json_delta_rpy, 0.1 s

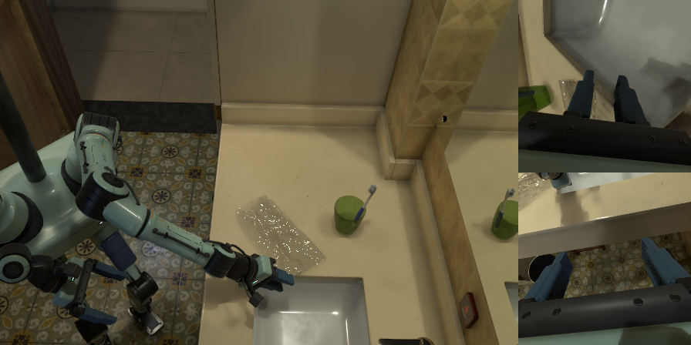R 347 -48 940, 54 54 -64, 71 -71 0, 94. L 529 310 792, 42 59 -69, -41 -56 -72, 30. Camera 918 -159 1961, -46 45 -77, 69 73 1

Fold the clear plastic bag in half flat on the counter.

{}
